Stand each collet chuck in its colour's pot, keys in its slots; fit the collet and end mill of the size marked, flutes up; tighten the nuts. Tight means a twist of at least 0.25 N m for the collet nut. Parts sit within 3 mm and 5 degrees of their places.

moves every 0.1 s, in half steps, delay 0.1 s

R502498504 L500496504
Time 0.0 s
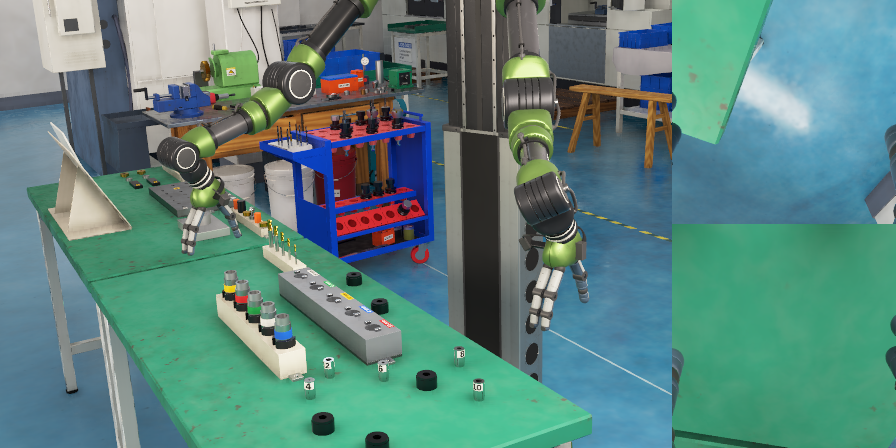C517 R419658758500600500429500430126t500425646i512574647m488574647e470572797 L596658626500600500571500570126t500575645i512426647m488426647e594576696

B500503498
B501511491
B503522483
L506502499 B505532475
B506541468
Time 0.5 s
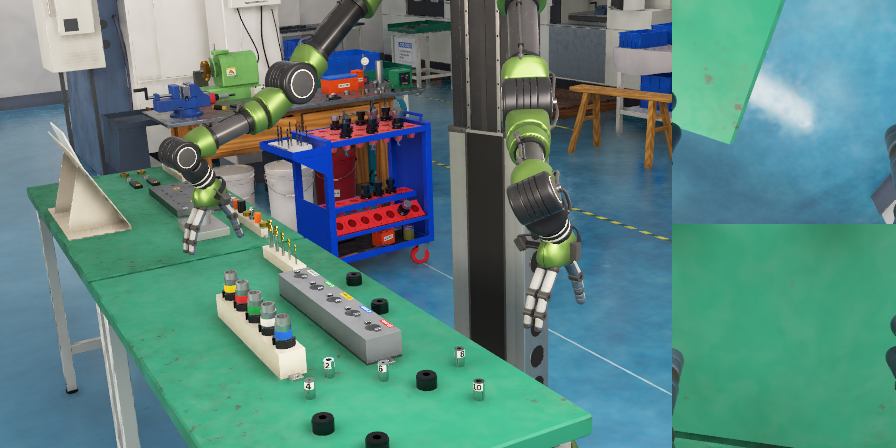C517 R421658760500600500426500433126t500425646i512574647m488574647e474572795 L591657620500600500574500567126t500575645i512426647m488426647e594576688

B507549463
B508554459
B509556456
B509556455
B509554457
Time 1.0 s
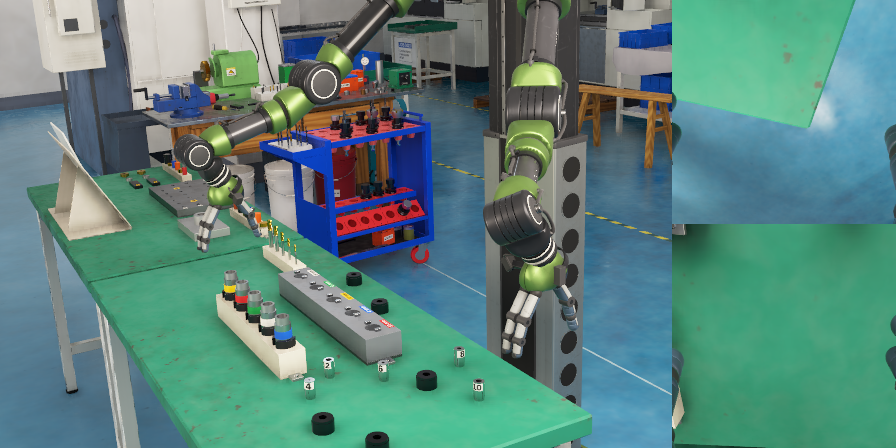C517 R431658759500600500416500446126t500425646i512574647m488574647e488572787 L577659594500600500584500554126t500575645i512426647m488426647e590576663

B508551460
B507545465
B505537471
B504528478
B502518486
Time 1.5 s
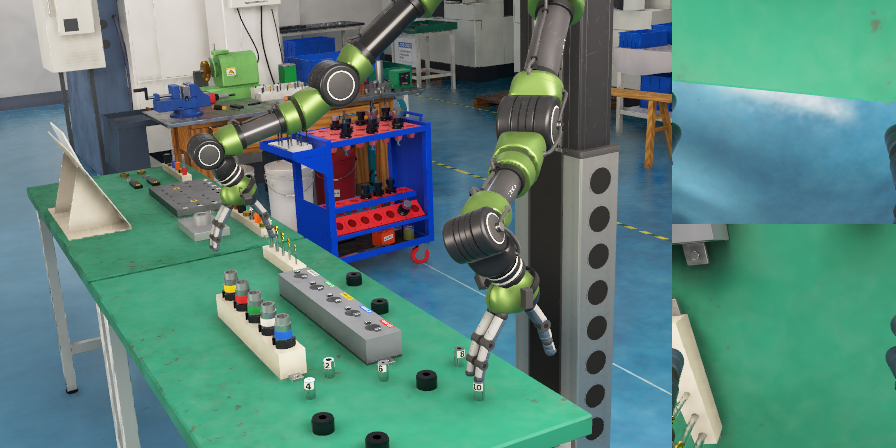C517 R438658759500600501410500456126t500425646i512574647m488574647e499572780 L562659577500600500590500543126t500575645i512426647m488426647e584576644

B501507494
hold
hold
hold
hold
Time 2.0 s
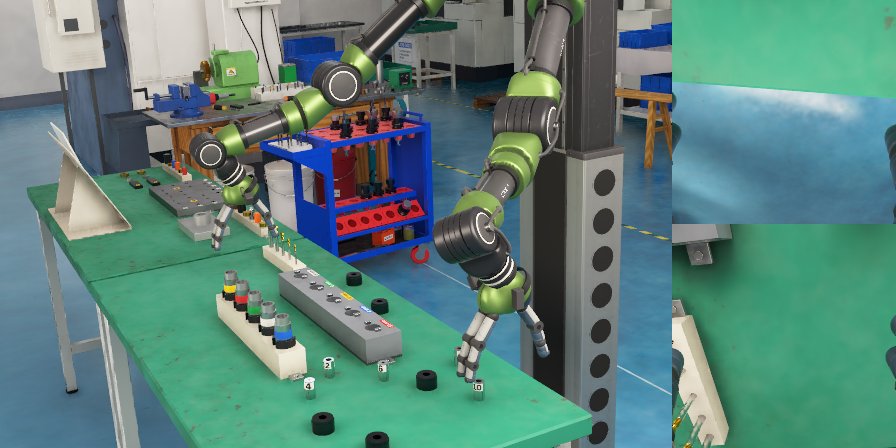C517 R438658760500600500409500458126t500425646i512574647m488574647e499572779 L560658577500600500591500542126t500575645i512426647m488426647e583576642

hold
hold
hold
hold
hold
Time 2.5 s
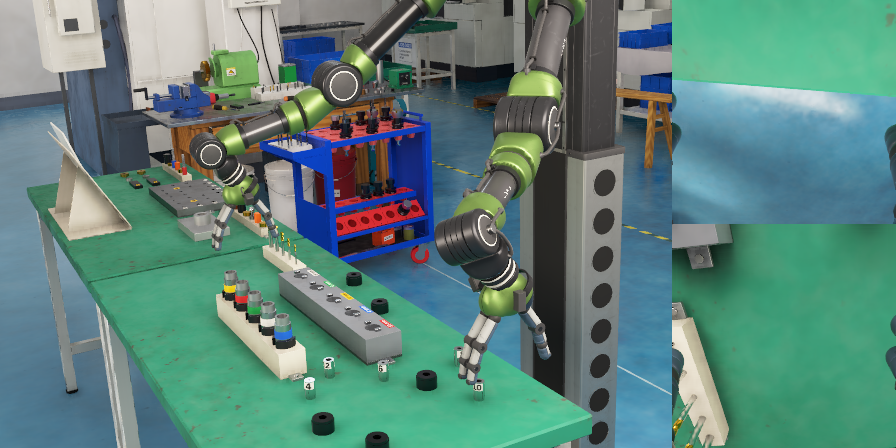C517 R438658759500600500410500457126t500425646i512574647m488574647e499572779 L561659576500600500590500543126t500575645i512426647m488426647e583576642

hold
hold
hold
R503498502
R503508502e494502499 L502508504e496504495
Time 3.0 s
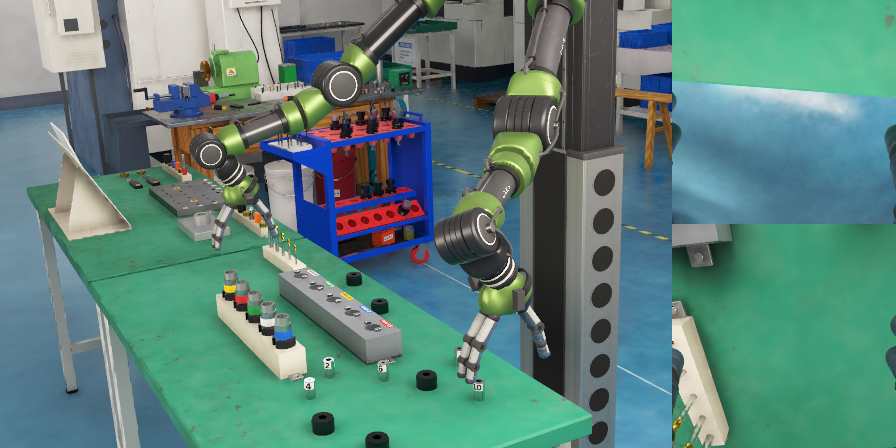C517 R438658759500600500410500457126t500425646i512574647m488574647e499572779 L561658576500600500590500543126t500575645i512426647m488426647e583576642

R502524504e494520499 L502524504e496522495
R502542504e492536497 L501542506e496538495
R502554504e490542496 L501554503e494546494
R503556502e492546497 L501556503e496550495
R503548502e497550498 L501548503e497550498
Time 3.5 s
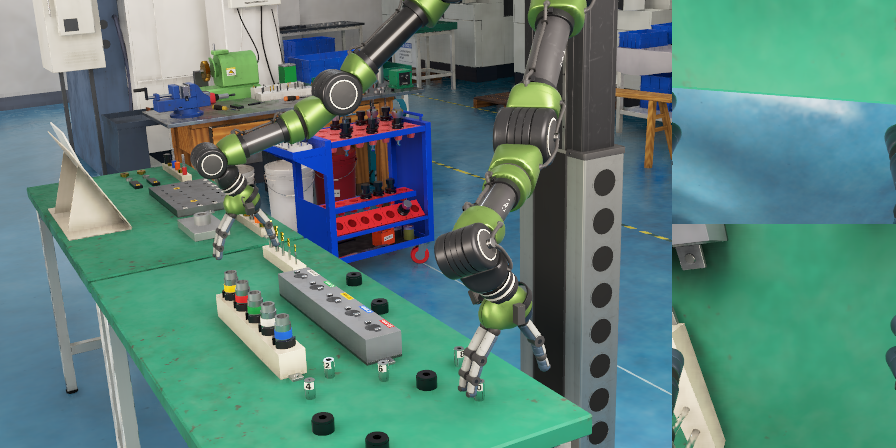C517 R438666760500600500410500457126t500425646i512574647m488574647e499579779 L561667576500600500590500543126t500575645i512426647m488426647e583583642

R503530502e498534499 L502530504e498536499
hold
hold
hold
hold
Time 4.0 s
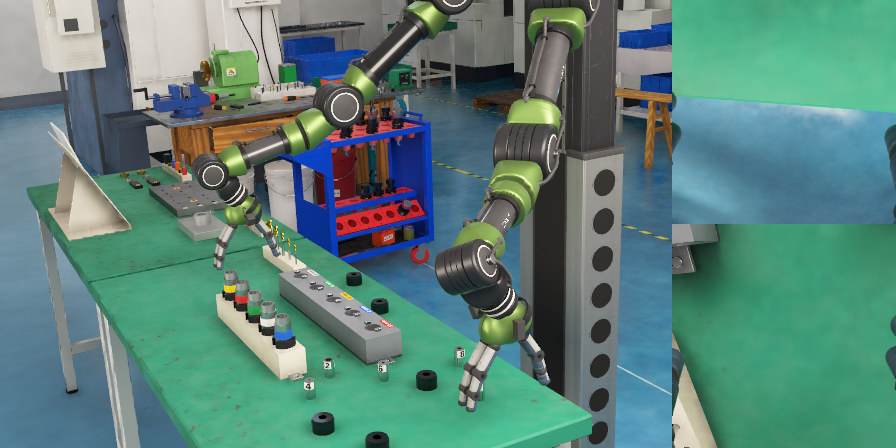C517 R438670759500600500410500457126t500425646i512574647m488574647e499584779 L561671576500600500591500543126t500575645i512426647m488426647e583588642

L501498503
hold
Rt500502500i500498500m500498500
R494500501503508507500t500511500i500489500m500489500
R483500501507518516500t500512500i500488500m500488500
R466500498511532528500t500511499i500489499m500489499
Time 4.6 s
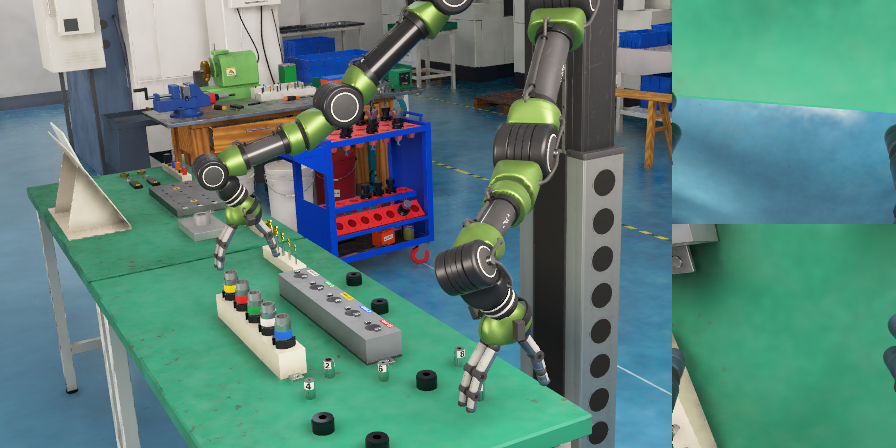C517 R438671759499600501409499459118t500432646i512567647m488567647e499584779 L561671576500600500590500543126t500575645i512426647m488426647e583588642

R455498496513544539500t500510499i500490499m500490499
R449494491515558545500t500511500i500489500m500489500
R446488492514568549500t500512500i500488500m500488500
R450480490510574551500t500513500i500487500m500487500
R454476490507578549500t500512500i500488500m500488500
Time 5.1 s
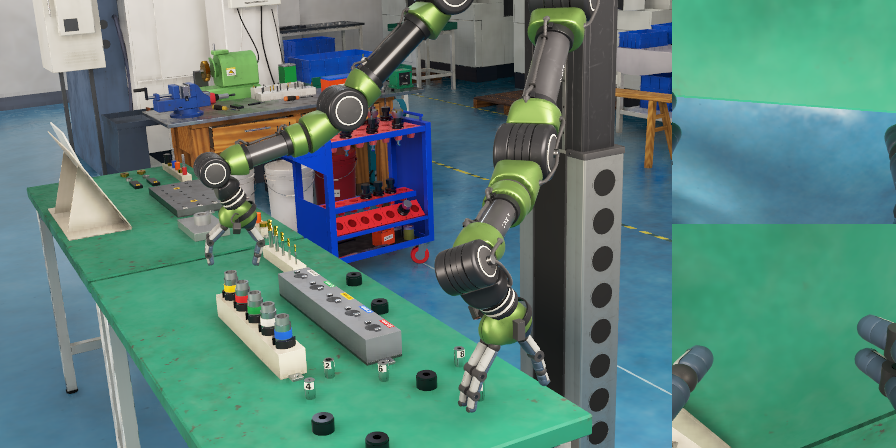C517 R427670758474595516403475492084t500449646i512550647m488550647e503587778 L561671576500600500590500543126t500575645i512426647m488426647e583588642

R465472488502582546500t500512500i500488500m500488500
R474468486498584544500t500512500i500488500m500488500
R485466483493586538500t500512500i500488500m500488500
R491464480489586536500t500503500i500498500m500498500
R498464473484588533500t500501500i500499500m500499500
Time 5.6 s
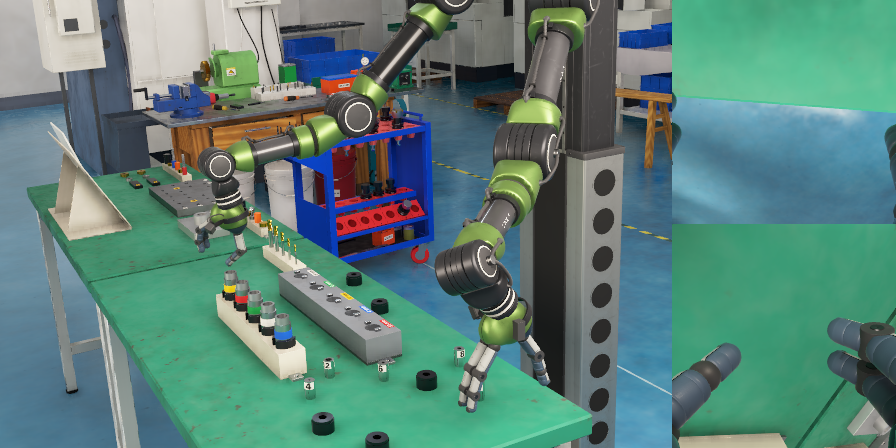C517 R420664755462585536425449542048t500467646i512532647m488532647e507591777 L561671576500600500590500543126t500575645i512426647m488426647e583588642

R506466471480588528500t500503500i500498500m500498500
R513466464475588525500t500511498i500492499m500492499
R517468458470588521500t500504500i500495500m500495500
R522470450466586516500t500506499i500495499m500495499
R526474443462586512500t500497501i500500501m500500501
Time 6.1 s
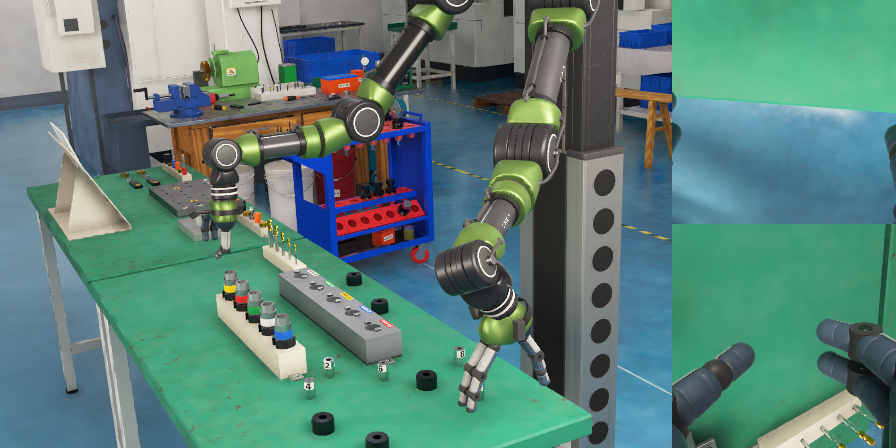C517 R422657748472585544474449582037t500473645i512527646m488527646e512594776 L561671576500600500590500543126t500575645i512426647m488426647e583588642

R527478434457584508500i500501500m500501500
R528484428455582505500
R529490419452580501500t500499500
R528496414449578499500
R525500414448572496500
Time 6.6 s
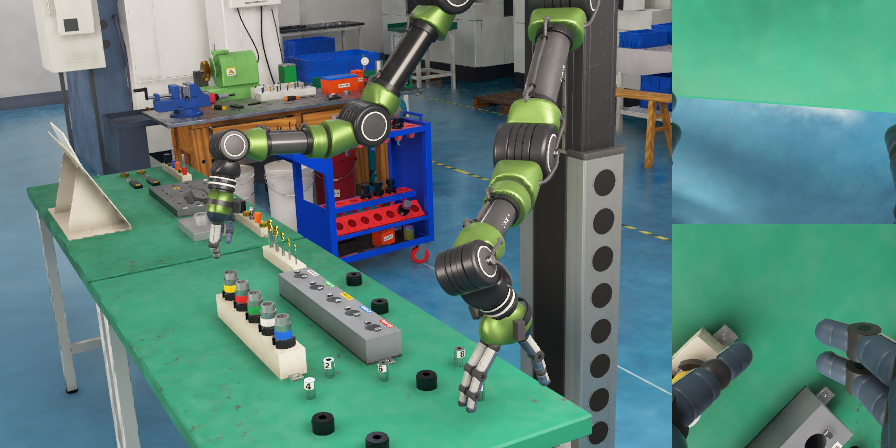C517 R427654733490595529528475593040t500471645i512528646m488528646e515597775 L561671576500600500590500543126t500575645i512426647m488426647e583588642

R522506419449562494500
R519510436459548493500
R514514455470534495500
R509512475482520496500
R505508489
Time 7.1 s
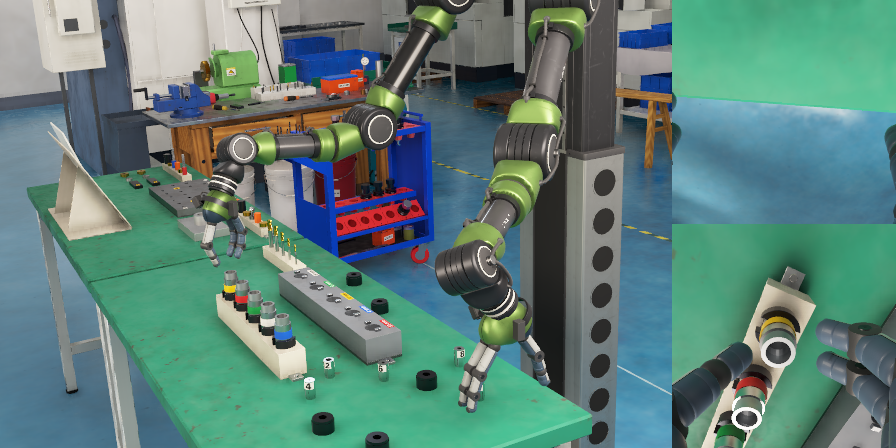C517 R431656719500600503560498580040t500471645i512528646m488528646e518598775 L561671576500600500590500543126t500575645i512426647m488426647e583588642

hold
hold
R502498501499500502500
hold
hold
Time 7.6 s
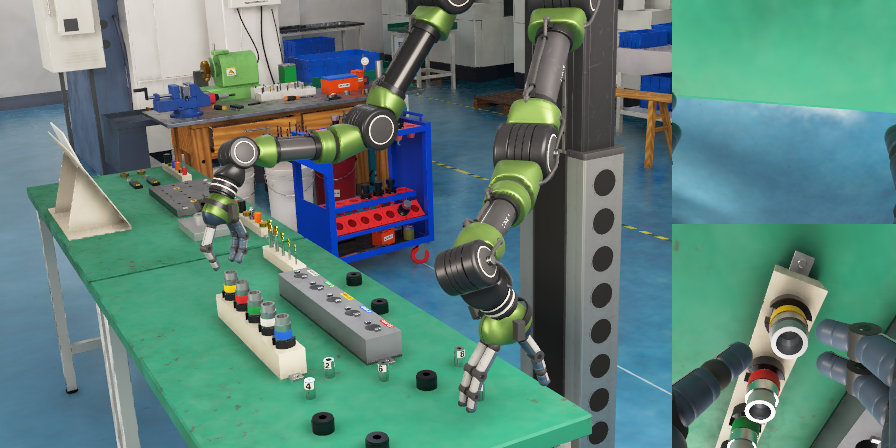C517 R431657717500600500562500578040t500471645i512528646m488528646e518599775 L561671576500600500590500543126t500575645i512426647m488426647e583588642

R506514501
R512530500
R512544500
R509548501
R504546500
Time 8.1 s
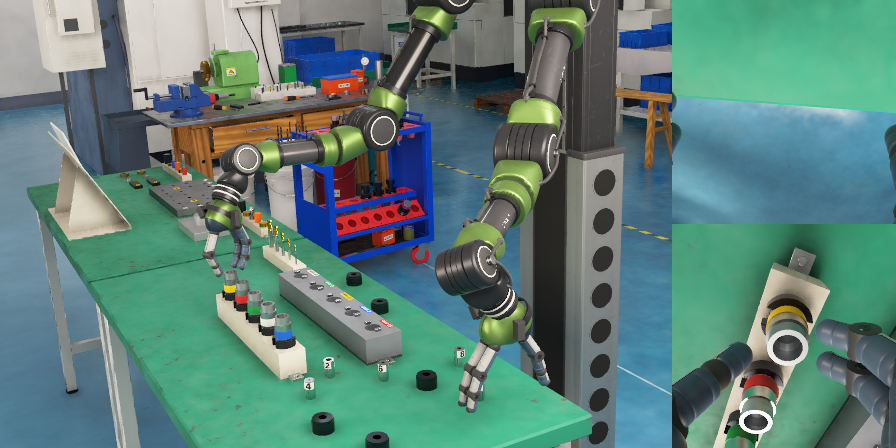C517 R433663717500600500562500578040t500471645i512528646m488528646e519599775 L561671576500600500590500543126t500575645i512426647m488426647e583588642

R503538502
R503524502
R502512504
hold
hold
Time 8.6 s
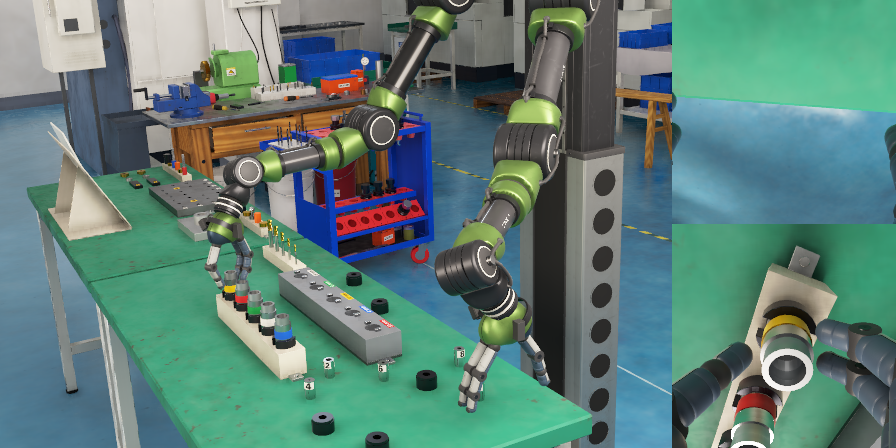C517 R433668717500600500562500578040t500471645i512528646m488528646e518599774 L561671576500600500591500543126t500575645i512426647m488426647e583588642

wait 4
R502498504
hold
hold
hold
Rt500505500i500496500m500496500
hold
Rt500505500i500496500m500496500
Rt500505500i500496500m500496500
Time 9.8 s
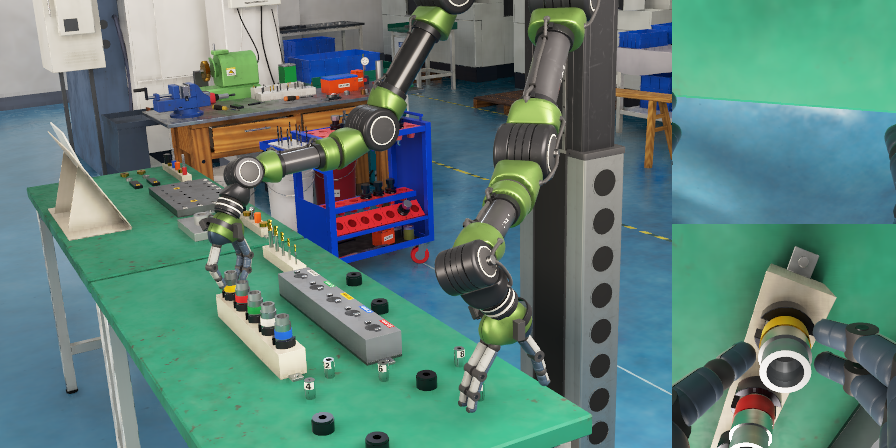C517 R433668717500600500562500578033t500475645i512525646m488525646e518599774 L561671576500600500590500543126t500575645i512426647m488426647e583588642

Rt500505500i500496500m500496500
Rt500499500i500496500m500496500
Rt500499500i500496500m500496500
R502498504i500496500m500501500
Rt500504499i500499500m500498500
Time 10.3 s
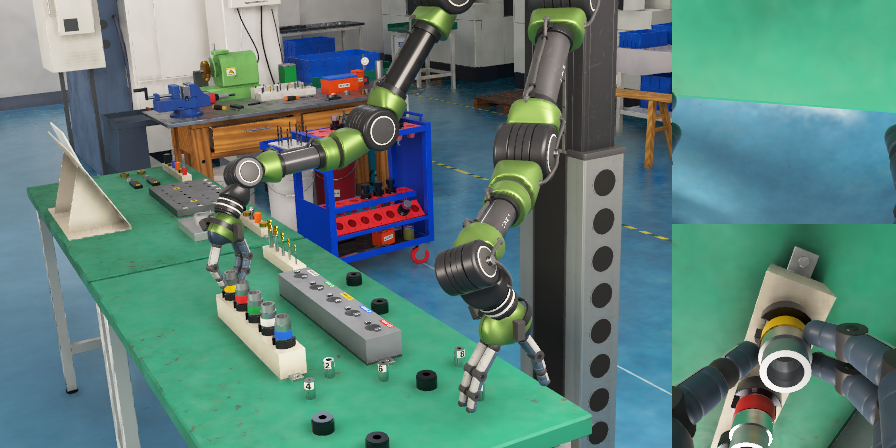C517 R433668717500600500562500578028t500476646i512520647m488521646e519599774 L561671576500600500591500543126t500575645i512426647m488426647e583588642

R501494503t500511497i500495498m500494498
R501476503t500517494i500490496m500489496
R501454503
R501428503t500515494i500488496m500489496
R503412502500498500500m500488496
R517410499500482500500i500487496
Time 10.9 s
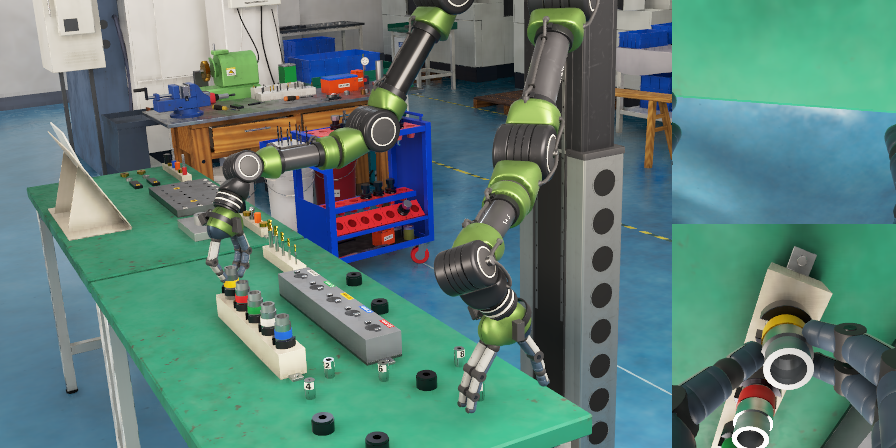C517 R433661717500600500562500578023t500480645i512520646m488520646e520600775 L561671576500600500591500543126t500575645i512426647m488426647e583588642

R538422493500462500500
R565444487500440500500
R591466479500426500500
R609482476500418500500
R617488474498414499500
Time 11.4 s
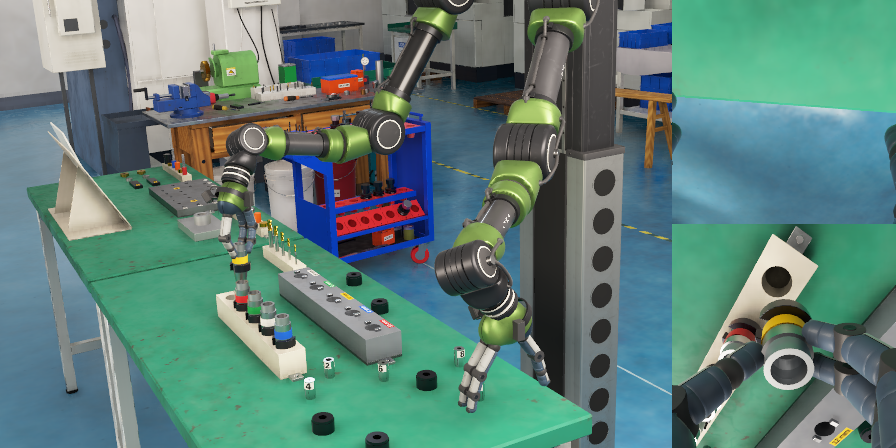C517 R444650714499600500534500594023t500480645i512520646m488520646e525603776 L561671576500600500590500543126t500575645i512426647m488426647e583588642

R620492474499412497500
R620494474499410497500
R620496474499410497500
R620496474499410497500
R620496474498412499500
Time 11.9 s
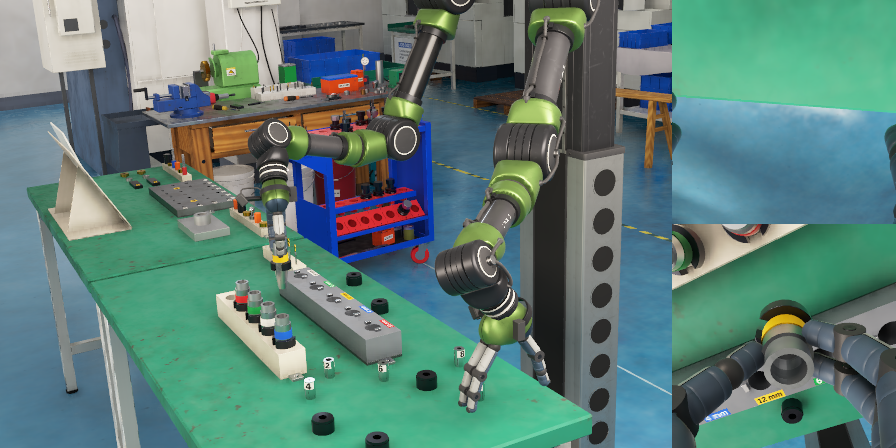C517 R467649709499600500474500597023t500480645i512520646m488520646e533607777 L561671576500600500590500543126t500575645i512426647m488426647e583588642

R617498474500416500500
R605500479501424498500
R589506483501434498500
R559516489499450497500
R531524496499468497500
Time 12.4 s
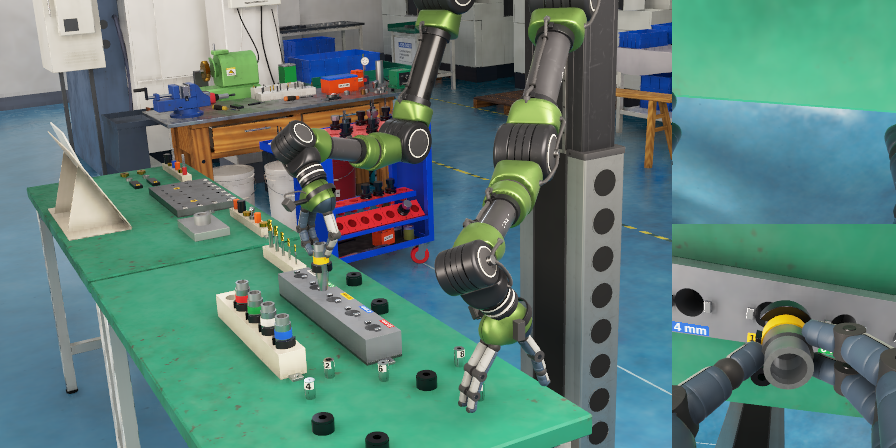C517 R488650704499600500429499570023t500480645i512520647m488520646e538608775 L561671576500600500590500543126t500575645i512426647m488426647e583588642

R513518499
R504510500500492500500
R503500502
hold
hold
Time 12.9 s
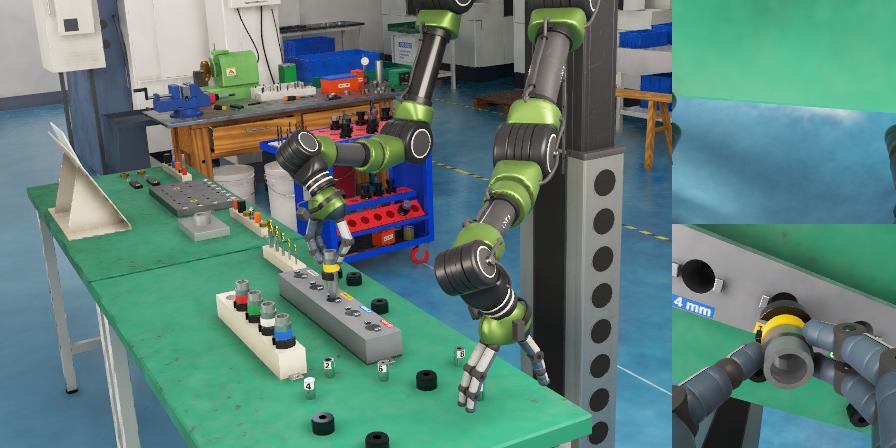C517 R490654703500600500421500562023t500480645i512520646m488520646e538608774 L561671576500600500591500543126t500575645i512426647m488426647e583588642

hold
R502496501502512501500
R503496499504522505500i500487495m500487496
R503496499504522505500
hold
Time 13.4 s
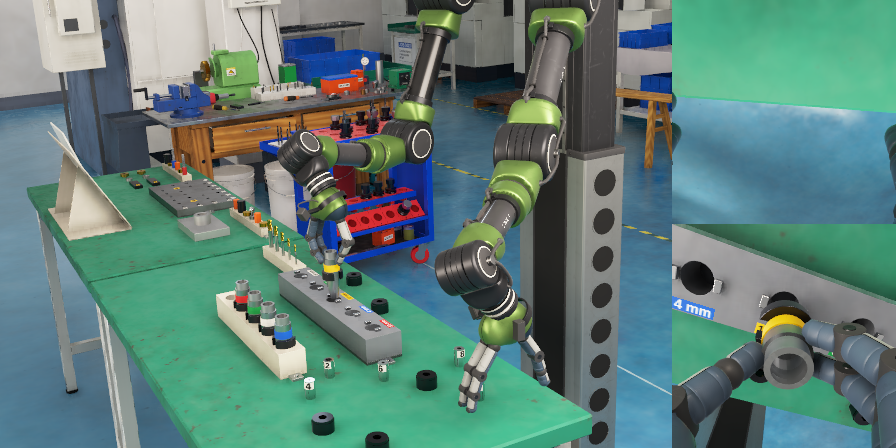C517 R490654703499600502426498567023t500480645i512520646m488520646e539609775 L561671576500600500590500543126t500575645i512426647m488426647e583588642

R501504503
R502514504
R502528504
R501536503
R501536503
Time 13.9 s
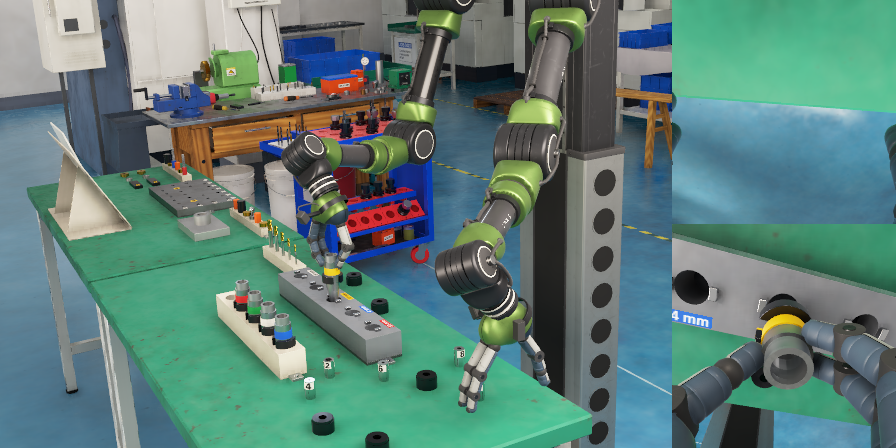C517 R491657703498600502429497570023t500480645i512520646m488520646e540609775 L561671576500600500590500543126t500575645i512426647m488426647e583588642

R501534503
R502526504
R502520504
R502514504
R502510504
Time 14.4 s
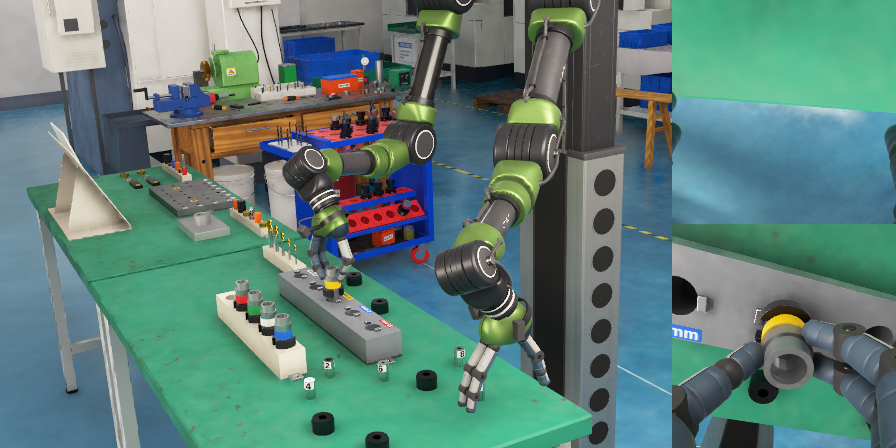C517 R490664703498600502429497570023t500480645i512520646m488520646e540609776 L561671576500600500590500543126t500575645i512426647m488426647e583588642

R501506503
R501504503
R501504503
R501504503
hold
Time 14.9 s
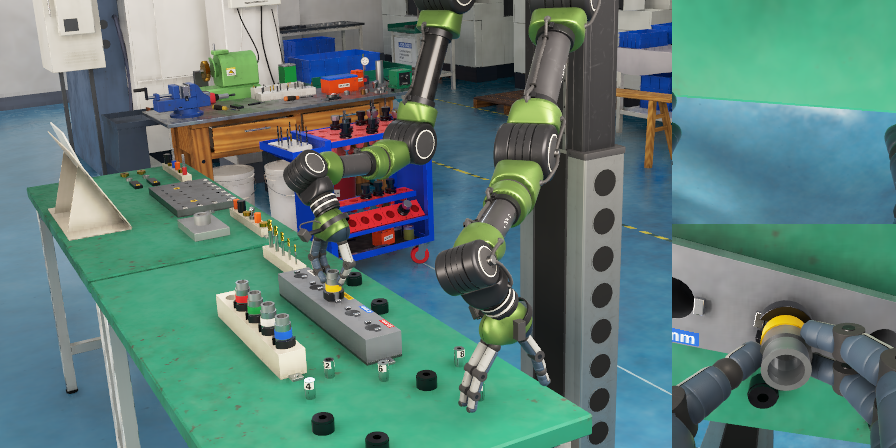C517 R491665703498600502429497570023t500479645i512519646m488519646e540609776 L561671576500600500590500543126t500575645i512426647m488426647e583588642

R500504504
hold
hold
R499494506493500496500
R497486508489500495500
